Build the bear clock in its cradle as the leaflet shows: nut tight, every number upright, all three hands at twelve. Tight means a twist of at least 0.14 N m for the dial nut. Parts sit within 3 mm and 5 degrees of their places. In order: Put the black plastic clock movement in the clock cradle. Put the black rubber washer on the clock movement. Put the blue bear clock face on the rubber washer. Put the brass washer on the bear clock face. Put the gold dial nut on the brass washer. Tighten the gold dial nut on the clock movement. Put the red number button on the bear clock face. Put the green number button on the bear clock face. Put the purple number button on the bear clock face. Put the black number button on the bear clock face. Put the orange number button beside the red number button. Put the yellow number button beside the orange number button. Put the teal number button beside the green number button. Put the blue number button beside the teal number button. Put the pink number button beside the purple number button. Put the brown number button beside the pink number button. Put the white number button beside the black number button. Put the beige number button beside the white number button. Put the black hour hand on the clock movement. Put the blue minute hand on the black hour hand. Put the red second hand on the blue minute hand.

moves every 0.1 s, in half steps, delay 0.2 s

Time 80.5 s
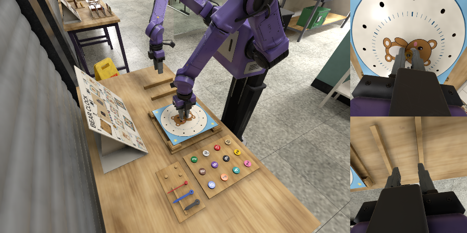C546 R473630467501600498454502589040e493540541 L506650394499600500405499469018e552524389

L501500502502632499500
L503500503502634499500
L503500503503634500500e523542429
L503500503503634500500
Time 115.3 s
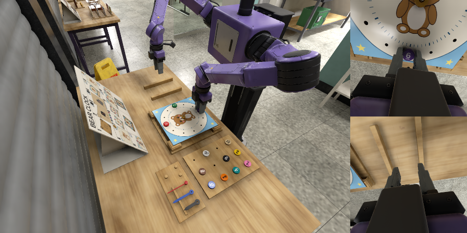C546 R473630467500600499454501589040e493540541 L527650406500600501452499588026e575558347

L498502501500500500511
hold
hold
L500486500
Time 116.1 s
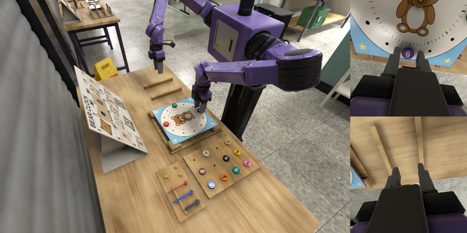C546 R473630467500600499454501589040e493540541 L527647406500600501452499588037e575557347

L538490391500484500500e646600474
L541500380500482500500e658634490
L542506374499482498500e649662513
L542508374499482498500e629660536
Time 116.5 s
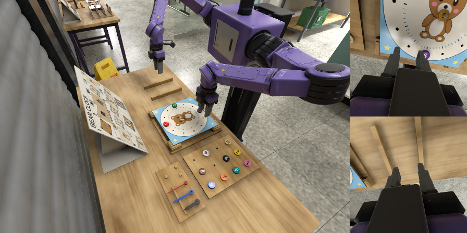C546 R473629467500600499454501589040e493540541 L531642391499600502446498584037e594565343

L544510374499482498500e608638552
L549512370497480497500e585604556
L550512369497480497500e570578553
L549514373497480497500e551558546
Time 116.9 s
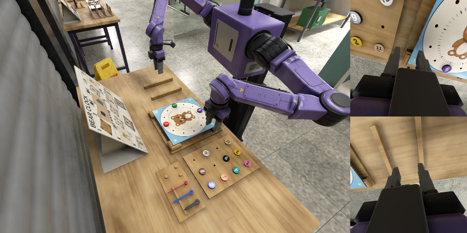C546 R473630467500600499454501589040e493540541 L538643370498600502438497578037e618592347

L545522378497482497500e534542536
L537532396497484497500e522534529
L527544424
L513542454
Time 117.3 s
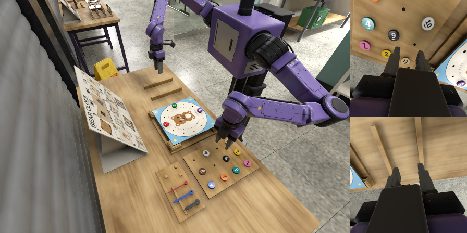C546 R473629467500600499454501589040e493540541 L546646349499600502429498571037e628604356

L507528478
hold
hold
hold
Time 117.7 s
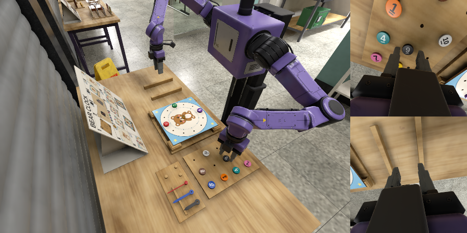C546 R473630467500600499454501589040e493540541 L549652341500600502427499569037e630608359

L500510500
L500522500
L500528500500498500500
L501528502
L501520502
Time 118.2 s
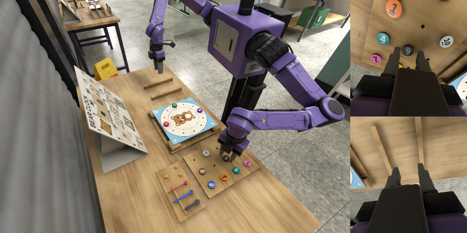C546 R473630467500600499454501589040e493540541 L549653341500600501427499569037e630609359

hold
hold
hold
L500500500500500500484
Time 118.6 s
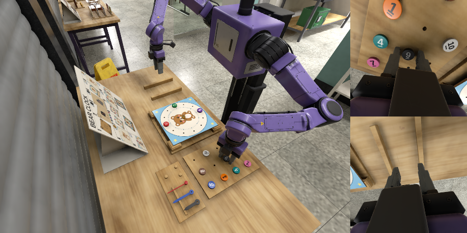C546 R473630467500600499454501589040e493540541 L549657341500600501427499568037e630610360

hold
hold
hold
L500494500
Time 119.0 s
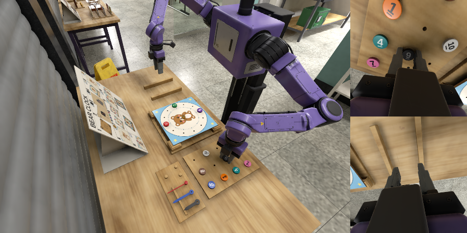C546 R473630467500600499454501589040e493540541 L549657341500600501427499568026e630610360

L498474501500500500490e499496496
L495452507e495486488
L483434517500504500500
L468430533500508500500
L444446557500516500500
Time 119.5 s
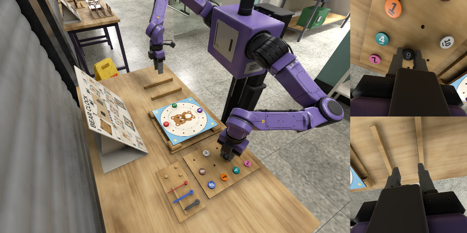C546 R473630467500600499454501589040e493540541 L548652342500600501427499568026e630609359

L421470579500524500500
L408488596500530500500
L403494602501532502500
L408498601501532502500
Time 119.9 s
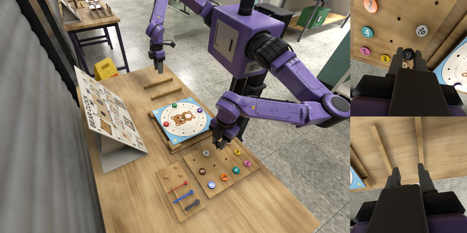C546 R473629467500600499454501589040e493540541 L538644352500600500434500575026e623599351

L414504593503530503500
L429518577503522503500
L446528557503514503500
L468524533
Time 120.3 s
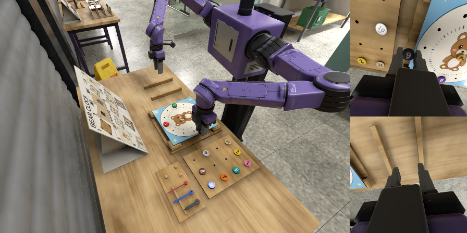C546 R473630467500600499454501589040e493540541 L523644368501600500448501586026e602571343

L486514515
hold
hold
hold
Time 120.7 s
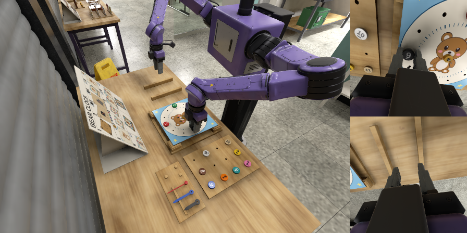C546 R473630467500600499454501589040e493540541 L518648374501600501452500588026e590561344

hold
L499502498
L500506497
L502510499
L502512499
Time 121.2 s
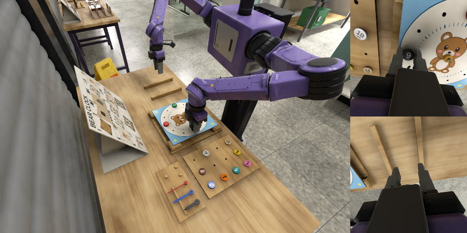C546 R473630467500600499454501589040e493540541 L518648374500600501452499588026e590562344

L500516500
L500518500
L500514500
hold
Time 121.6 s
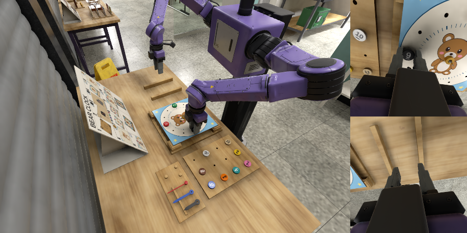C546 R473630467500600499454501589040e493540541 L518650374500600501452499588026e589562344

L500504500
L499502498
L499500498
hold
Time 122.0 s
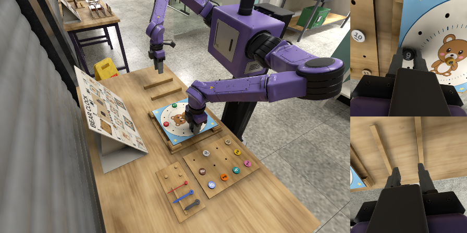C546 R473629467500600499454501589040e493540541 L518650374500600501452499588026e589562344

hold
L500500500
hold
hold
L500500500500500500515
L500500500500500500511
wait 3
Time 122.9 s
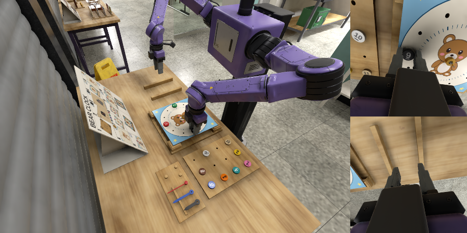C546 R473630467500600499454501589040e493540541 L518650374500600501452499588026e589562344

hold
L500488500
L500464500
L510450481500502500500
L524454448500504500500
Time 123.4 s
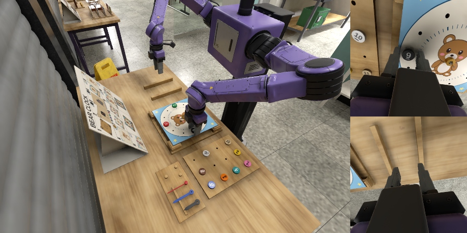C546 R473630467500600499454501589040e493540541 L518650374500600501452499588037e589562344

L539474413500506500500
L549494391500508500500
L557506382499510498500
L558510381500512497500e584642520
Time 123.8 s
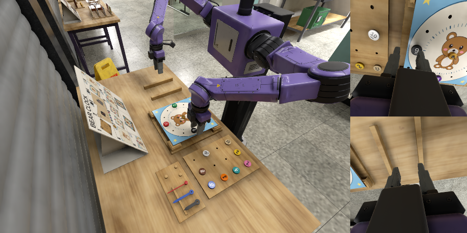C546 R473630467500600499454501589040e493540541 L521643367499600501454499589037e599566343

L561510378499512498500e566622530
L563510374497510497500e552592532
L564514376497510497500
L560522379497510497500
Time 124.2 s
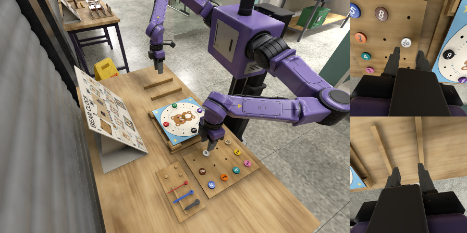C546 R473630467500600499454501589040e493540541 L530643347499600502460498591037e614590346

L550534399
L535546427499504498500
L521544458
hold
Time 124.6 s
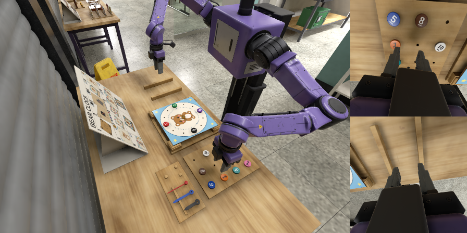C546 R473629467500600499454501589040e493540541 L540647326500600502465498594037e620600350

L505512493
hold
hold
hold
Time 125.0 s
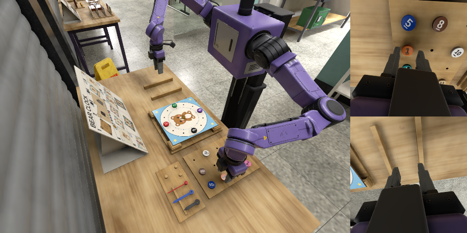C546 R473630467500600499454501589040e493540541 L542652321500600502465498594037e620602351

L500510500
L502518499
L502526499
L502524499
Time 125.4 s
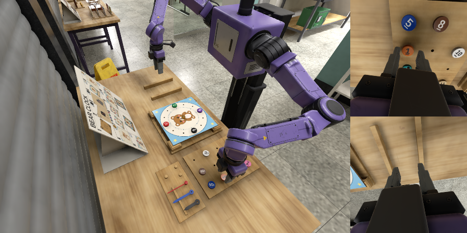C546 R473630467500600499454501589040e493540541 L543653321500600501466499594037e621602351

L500518500
L500508500
hold
hold
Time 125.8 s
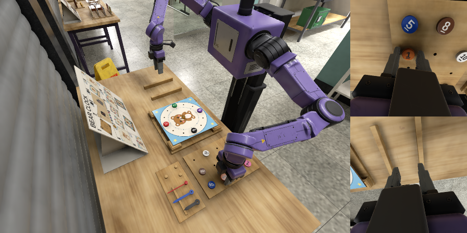C546 R473630467500600499454501589040e493540541 L543657321500600501465499594037e621603351

L500500500500500500484
hold
hold
hold
L500496500
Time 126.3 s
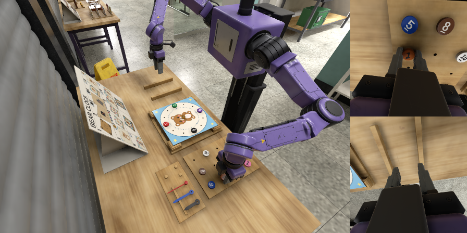C546 R473630467500600499454501589040e493540541 L543657321500600501465499594027e621603351

L500474503
L498448507500500500490
L486430523500498500500e495474488
L469430543e484464482
L444450570500496500500e469448474
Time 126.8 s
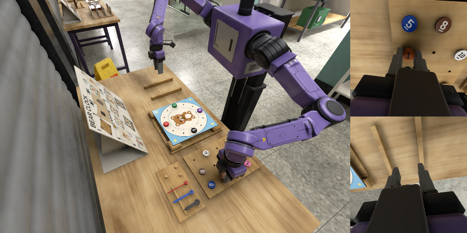C546 R473630467500600499454501589040e493540541 L543654321500600501465499594026e621602351

L425472591500496500500e456424467
L416488605500494500500e439394463
L414494609501494502500
L414498609501494502500
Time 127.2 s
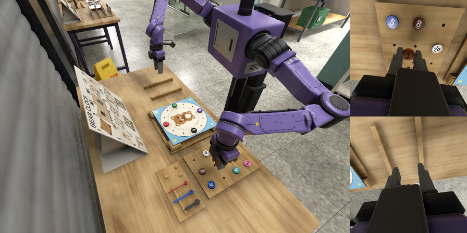C546 R473629467500600499454501589040e493540541 L535644331500600501464500593026e617593347

L413500610501494502500
L410502613501494502500
L408504614503494503500e365408524
L407504615503494503500e372434532
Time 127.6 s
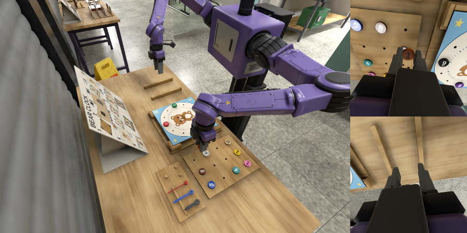C546 R473630467500600499454501589040e493540541 L520643349501600500460501592026e601568343

L407502615503494503500e369454542
L408502617503494503500e373464549
L405500617501494502500e377472559
L405500617501494502500e382482565
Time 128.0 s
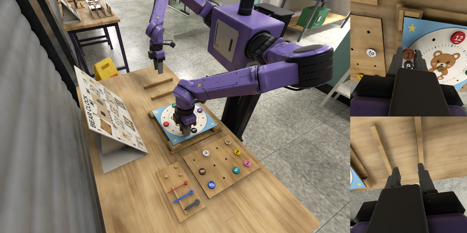C546 R473630467500600499454501589040e493540541 L504644368501600500457500590026e577554348

L410500613501494502500e393488569
L428512591e414504556
L449524563
L472524532503498503500
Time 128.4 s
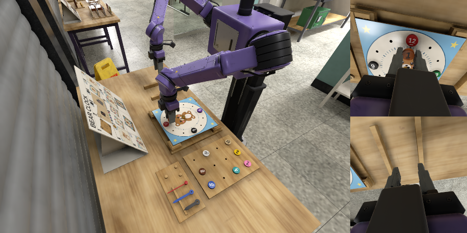C546 R473630467500600499454501589040e493540541 L489644388501600500453500589026e556550359

L486514512
hold
hold
hold
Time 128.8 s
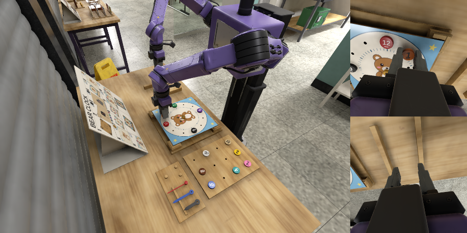C546 R473630467500600499454501589040e493540541 L482648396501600501452499588026e548552364

L500502500
L499506498500502500500
L500510497
L500514497
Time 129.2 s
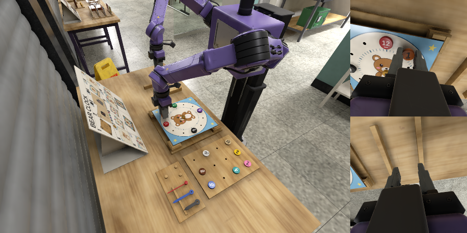C546 R473630467500600499454501589040e493540541 L482648396500600501452499588026e548552364

L502516499
L500516500
L500512500
hold
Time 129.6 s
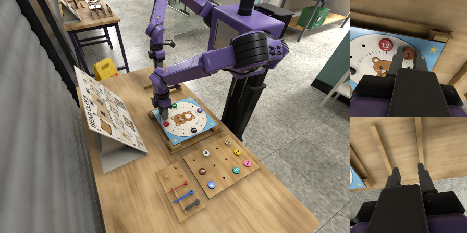C546 R473630467500600499454501589040e493540541 L482649396500600502453499588026e548553364

L500504500
L500502500
hold
hold
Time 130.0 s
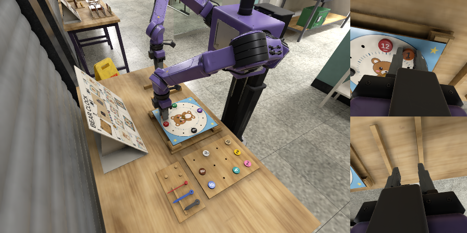C546 R473629467500600499454501589040e493540541 L482650396500600501453499588026e547553364

L500502500500500500515
L500502500500500500511
L500496500
L503472500
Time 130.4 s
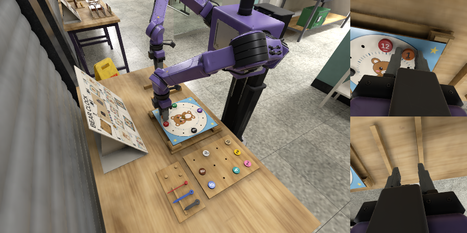C546 R473630467500600499454501589040e493540541 L482650396500600501453499588041e547553364

L510450496
L537448479500496500500e548472476
L568460459500490500500e575474459
L596478440499482498500e598482445
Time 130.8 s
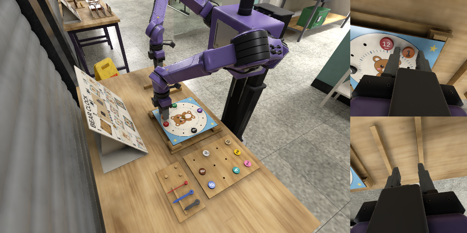C546 R473630467500600499454501589040e493540541 L483647396500600501453499588037e549551364

L611490433500478500500e612490443
L620498428499476498500e625504442
L623502428499476498500
L623500428500476497500
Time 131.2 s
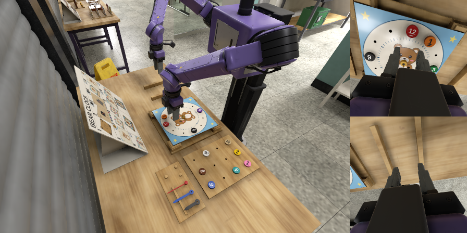C546 R473629467500600499454501589040e493540541 L496641387499600501446499584037e564547356

L618496432500476497500
L594498450500482497500e625558471
L565500468499488498500
L544502478499492498500e562556489
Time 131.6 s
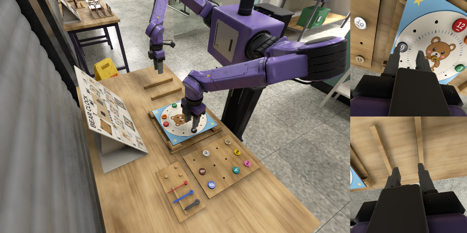C546 R473630467500600499454501589040e493540541 L517641374499600501434499575037e589552347

L534500484500494497500e556578488
L534500487500494497500e562648489
L532502485500494497500e561696500
L531502481499494498500e548688516
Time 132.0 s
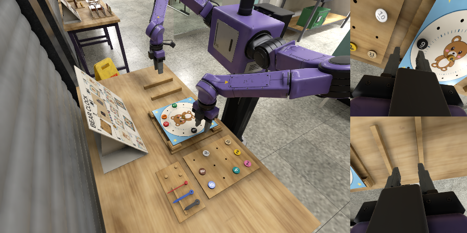C546 R473630467500600499454501589040e493540541 L526641370499600501430498571037e603563344

L543502470499492498500e556650534
L571500454497486500500e578622557
L599500438497480500500e600604575
L620504425497474497500e609586589
